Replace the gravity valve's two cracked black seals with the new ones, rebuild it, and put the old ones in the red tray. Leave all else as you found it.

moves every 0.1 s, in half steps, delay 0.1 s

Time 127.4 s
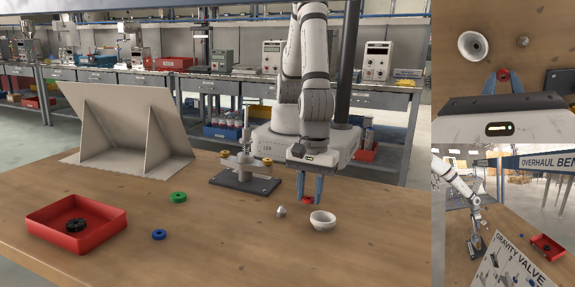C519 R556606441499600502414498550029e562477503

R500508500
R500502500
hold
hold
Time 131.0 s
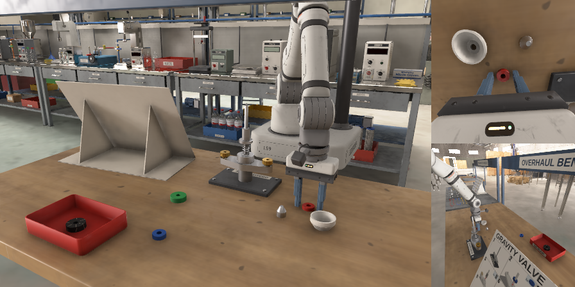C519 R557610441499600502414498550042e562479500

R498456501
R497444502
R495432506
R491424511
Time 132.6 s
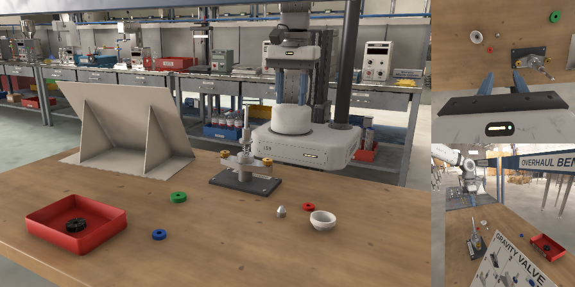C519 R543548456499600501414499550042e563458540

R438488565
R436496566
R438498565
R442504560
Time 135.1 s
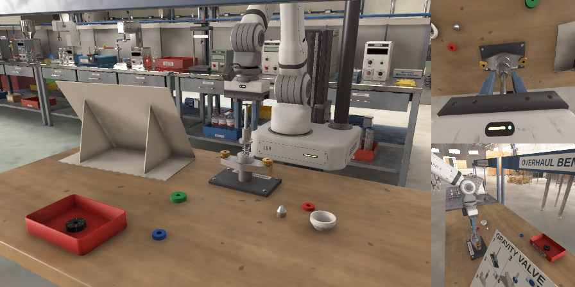C519 R521571479499600502414498551036e557458545

hold
hold
hold
hold
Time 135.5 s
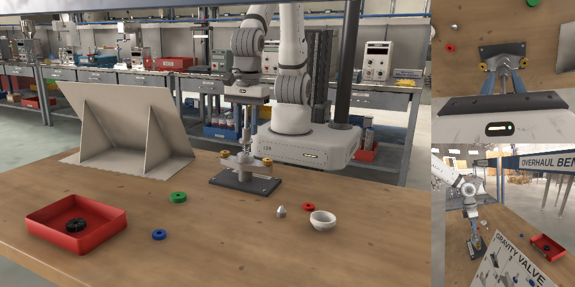C519 R521574479499600502414498551036e556458543

R500500500500500500495
hold
hold
R500500500500500500495
R500500500500500500495
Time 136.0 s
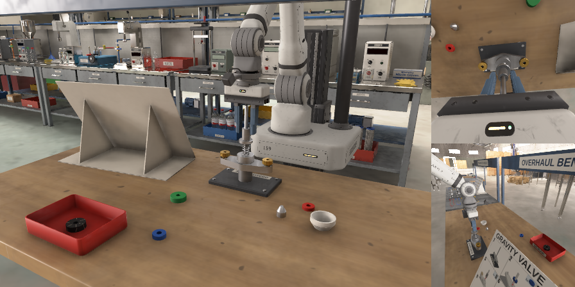C519 R521574479499600502414498551029e556458543

R500500500500500500495
R500500500500500500495
R500500500500500500495
R500500500500500500495
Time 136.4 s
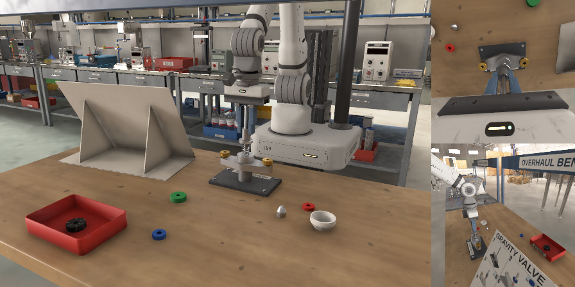C519 R521574479499600502414498551022e556458543

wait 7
R500498500
R500496500
R500492500
R501490502
R501488502
R500488500
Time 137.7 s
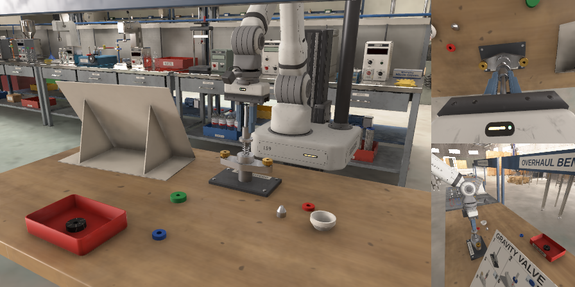C519 R521572479499600502414498551022e557458544

R500488500
R498488501
R498486501
R500486500
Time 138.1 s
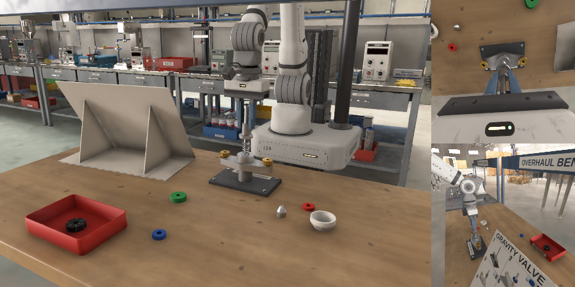C519 R521570479499600502414498551022e557458545

R500486500
R500486500
R500486500
R500488500
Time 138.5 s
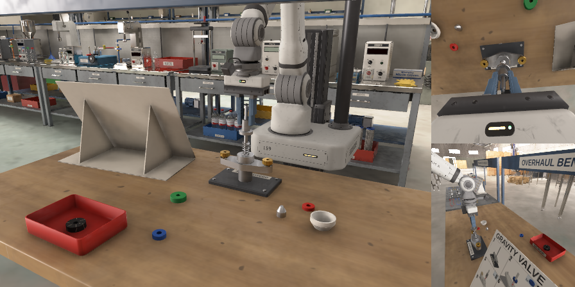C519 R521567479499600502414498551022e558457547

R500488500
R500488500
R500486500
R502486499
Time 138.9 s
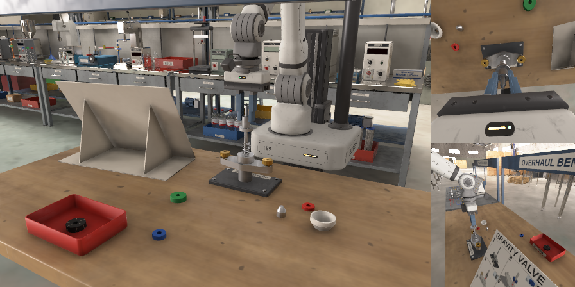C519 R521565479499600502414498551022e559457548

R502488499
R500488500
R498486501
R498486501
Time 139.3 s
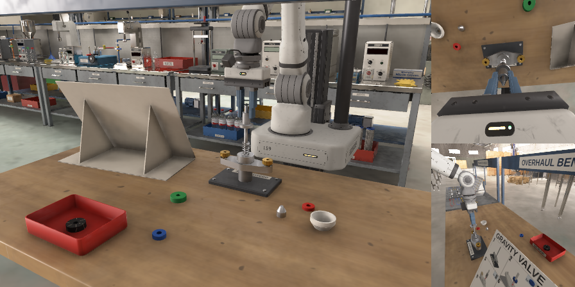C519 R521562479499600502414498551022e559457549

R500488500
R500488500
R501488502
R501488502
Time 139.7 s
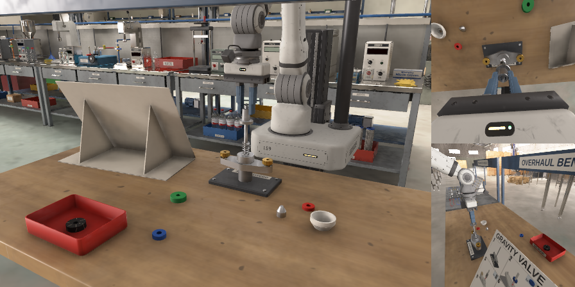C519 R521560479499600502414498551022e560457550

R500486500
R500486500
R500488500
R500488500
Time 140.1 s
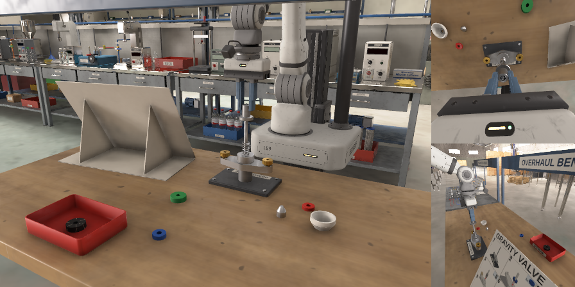C519 R521558479499600502414498551022e561456551

R500486500
R500486500
R501488502
R500488500
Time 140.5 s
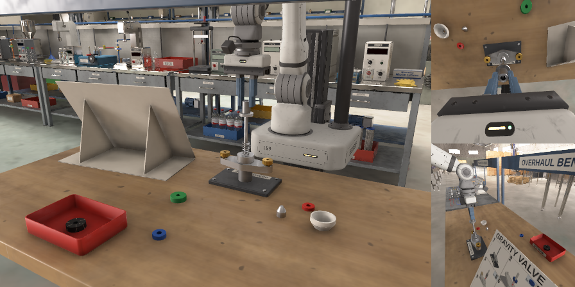C519 R521555479499600502414498551022e561456552

R500486500
R500486500
R500488500
R500488500
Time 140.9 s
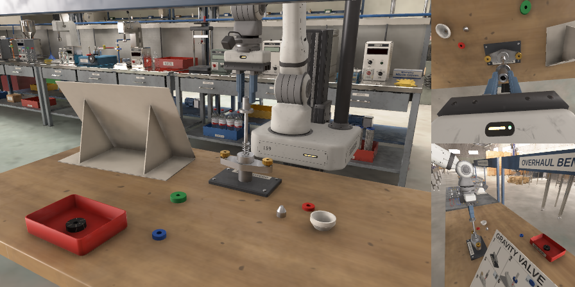C519 R521552479499600502414498551022e562456553

R500488500
R500486500
R500486500
R500488500
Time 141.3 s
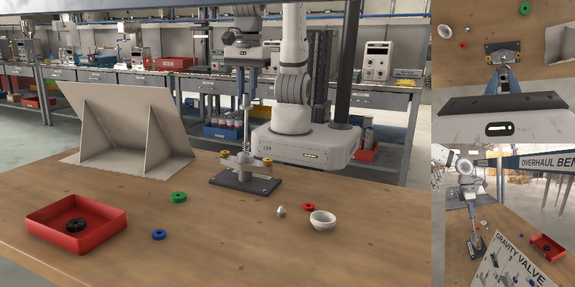C519 R521550479499600502414498551022e562456554

R500488500
R500486500
R500486500
R501486502
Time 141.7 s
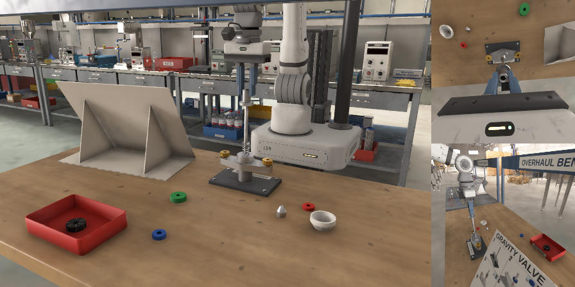C519 R521547479499600502414498551022e562456554

R500488500
R500488500
R500488500
R500488500
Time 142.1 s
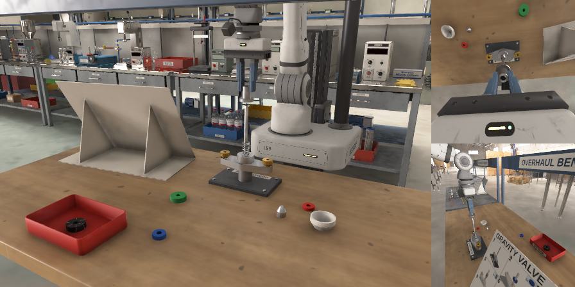C519 R521545479499600502414498551022e563456555

R500490500
R500492500
hold
hold
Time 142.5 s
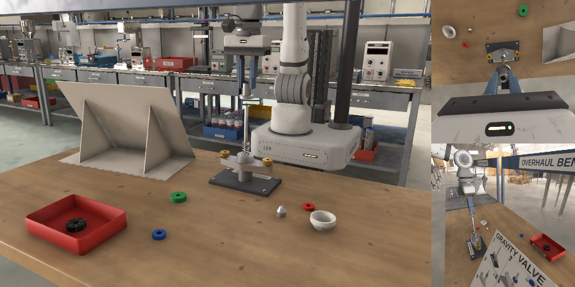C519 R521543479499600502414498551022e563456556

hold
R510498490
R525498480
R542498466
R553498456
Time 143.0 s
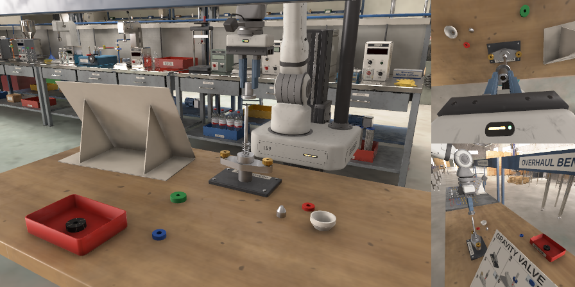C519 R523543477499600502414498551022e563456555

R561498448
R567498442
R571500441
R571500441
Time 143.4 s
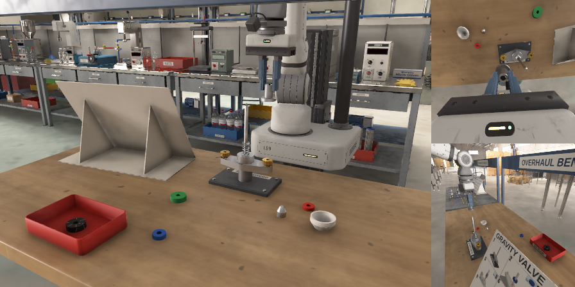C519 R536543467499600502414498551022e563456550

R569500442
R569500442
R568512443
R566526445
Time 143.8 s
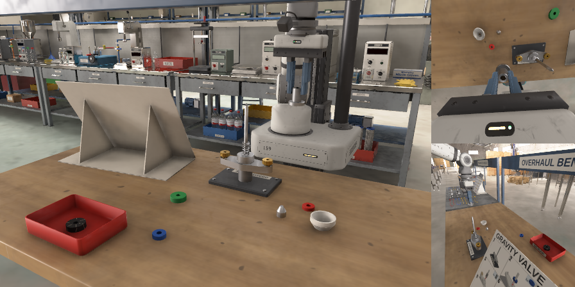C519 R549543456499600502414498551022e565458542

R558546450
R548560457
R537572465
R531580471
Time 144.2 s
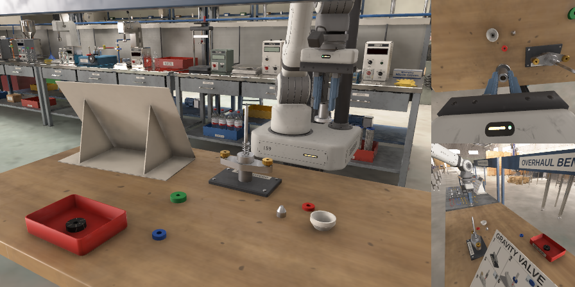C519 R563552444499600502414498551022e567461531

R527584476
R524584479
R525584480
R525582480
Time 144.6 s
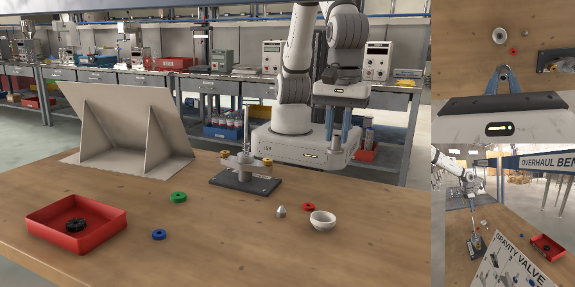C519 R569569439499600502414498551022e568466520

R522576482
R517568486
R512560489
R509554492
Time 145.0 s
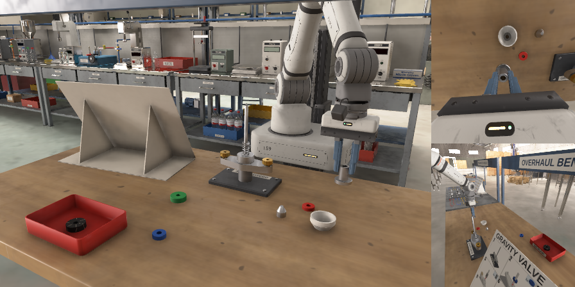C519 R573584435499600502414498551022e570472510

R507546495
R503542498
R500536500
R500532500
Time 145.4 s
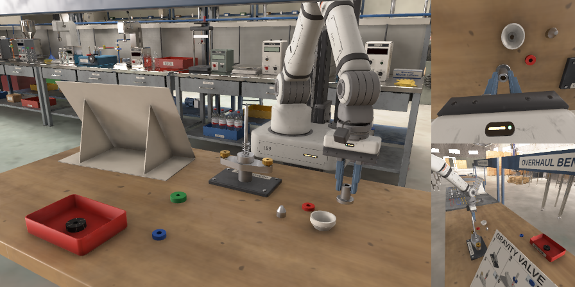C519 R575595433499600502414498551022e571476504

R500524500
R501516502
R500506500
hold
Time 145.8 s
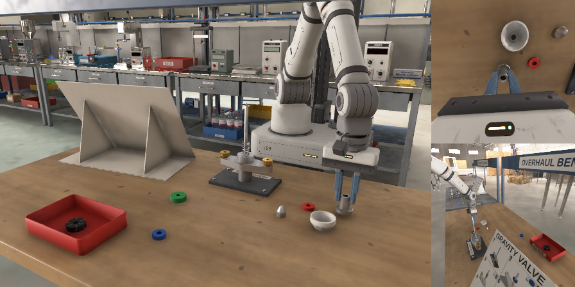C519 R575602433499600502414498551022e571478501

hold
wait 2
R500502500
hold
R498502501
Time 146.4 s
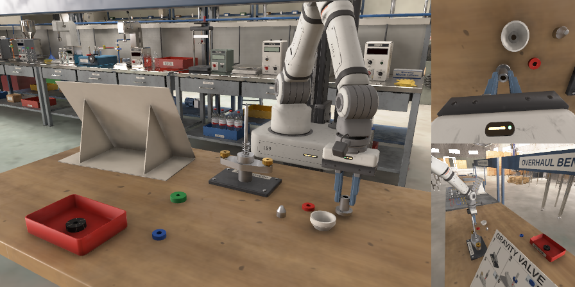C519 R575603433499600502414498551022e571479500

R499502503
R501504502
hold
R500502500
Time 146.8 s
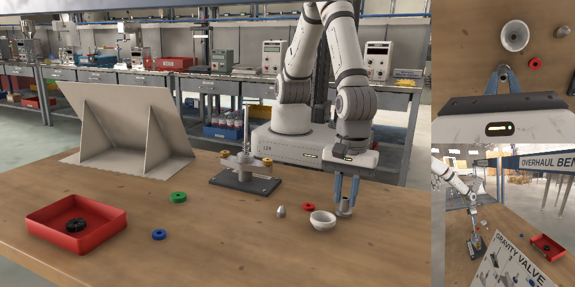C519 R575603433499600502414498551022e571479500

hold
R498502501
R500502500
R500504500
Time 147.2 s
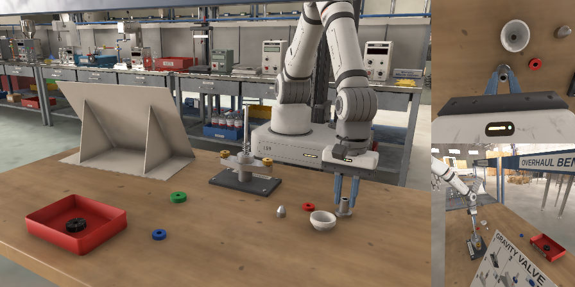C519 R575604434499600502414498551022e571479500

hold
R500502500
R500498500
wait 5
R500500500
hold
hold
R500500500500500500514
hold
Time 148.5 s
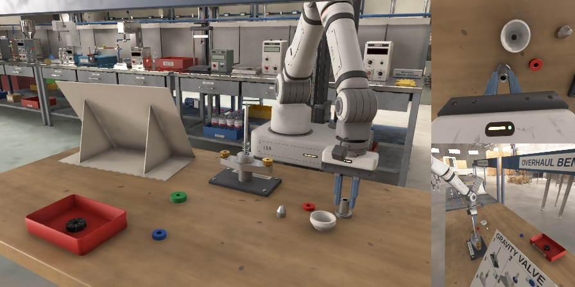C519 R575604433499600502414498551022e571479499

hold
hold
hold
hold
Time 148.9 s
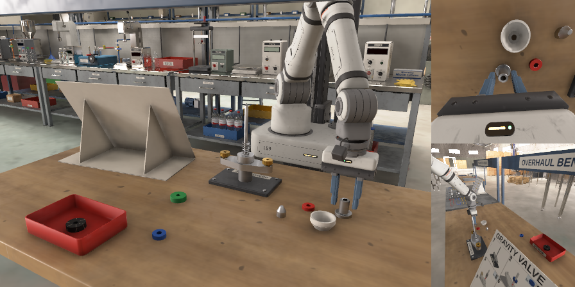C519 R575604433499600502414498551036e571480499

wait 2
R500490500
R500480500
R501468502
R499458503498500501500
R493448507498504504500
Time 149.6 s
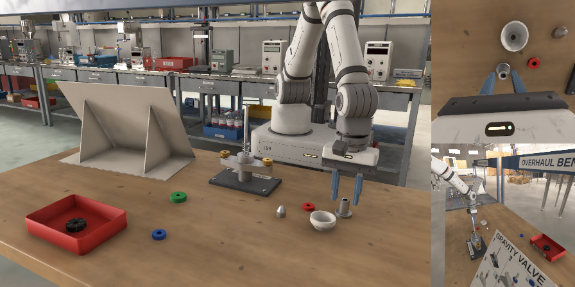C519 R575601434499600502414498551036e571478501

R485446517496510508500
R475454527492516513500
R466464536487520516500
R462472541486524519500
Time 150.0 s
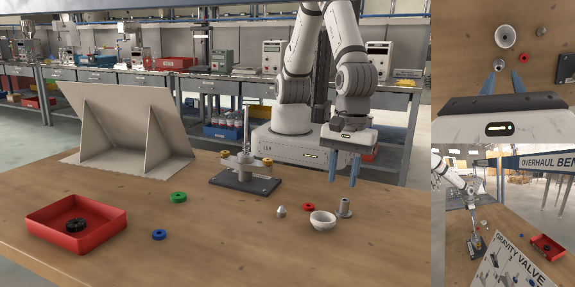C519 R572591436494600498418496557036e571472510

R464476542486526519500
R464478542489526520500
R461478542489524520500
R461478542488524521500
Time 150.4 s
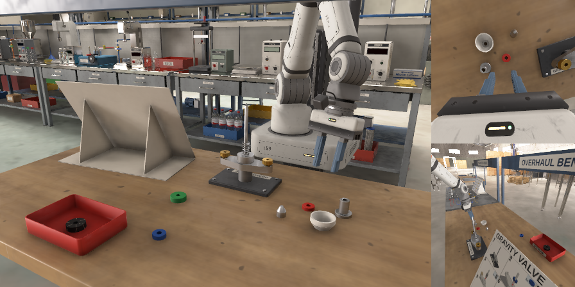C519 R564585445480597491430492571036e571465521

R462478543486524519500
R462478543486526519500
R461478542486526519500
R461478542488526521500
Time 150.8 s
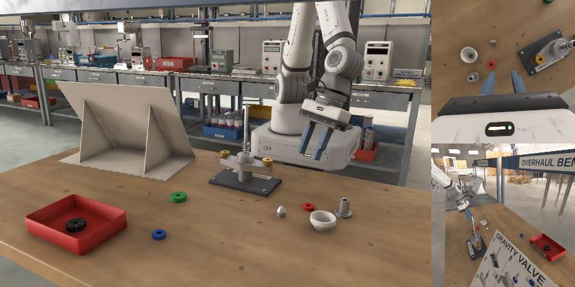C519 R555581453465592486445491583036e571461530

R462476543488524521500
R463476545488524521500
R463476545488526518500
R461478546488526518500
